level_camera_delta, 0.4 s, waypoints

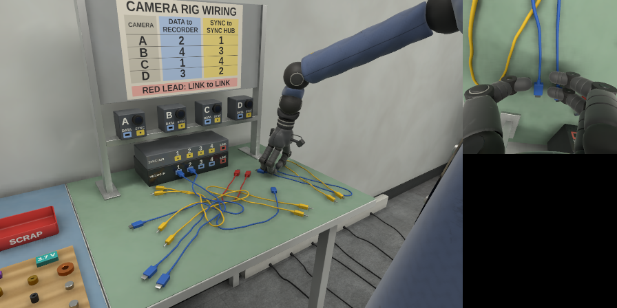R 170 489 1044, -14 99 7, -66 -4 -75, 27, tips 0 -25 159, 15 24 160, -15 24 160. Base. Camera 1296, 1 38 93, 100 -2 0

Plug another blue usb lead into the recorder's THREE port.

R496502504500500500501t500499500i500501500m500501500 B500500500
